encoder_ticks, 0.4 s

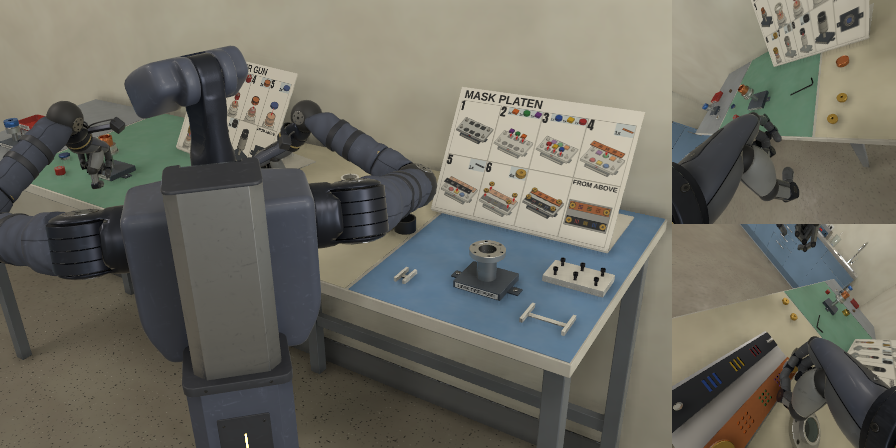R joints 69 35 -55 89 83 -75 -19, 585 -106 55, 0 1 -100, 43 90 1, 0, tips 16 40 106, 20 47 108, 7 45 63, -10 43 57, -22 42 51. L joints 73 52 -52 100 64 -83 29, 598 270 123, 0 0 -100, -99 17 0, 26, tips 16 -18 107, 16 -76 108, 6 -43 74, -10 -40 66, -21 -39 59. Torso joints 555. Base. Camera -1040 -36 785, 88 -12 -45, -17 -98 -5
2831,2445,1417,3059,2991,1191,1837,0,16,40,106,20,47,108,7,45,63,-10,43,57,-22,42,51,2878,2645,1458,3180,2779,1099,2376,26,16,-18,107,16,-76,108,6,-43,74,-10,-40,66,-21,-39,59,555,0,0,2048

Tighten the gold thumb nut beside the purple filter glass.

2841,2402,1403,3042,2970,1198,1858,0,18,35,106,19,61,108,6,44,69,-10,42,61,-21,41,55,2879,2648,1459,3186,2780,1096,2378,27,15,-18,107,16,-75,108,7,-43,74,-10,-40,66,-21,-39,60,555,1,0,2051
